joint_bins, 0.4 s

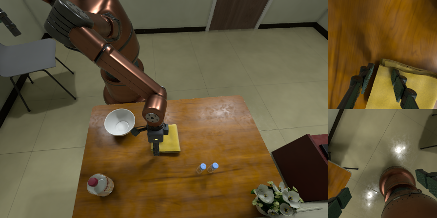R joints 153 39 -91 74 -45 100 -112, 504 80 391, 0 0 -100, 0 -100 0, 138. L joints 141 60 120 102 68 49 12, 416 771 38, 13 10 -99, -74 -65 -16, 45. Torso joints 122. Camera 586 941 739, -43 -33 -84, -63 77 1

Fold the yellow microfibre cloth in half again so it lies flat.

128 128 128 128 128 128 128 255 131 127 127 133 130 125 124 57 128
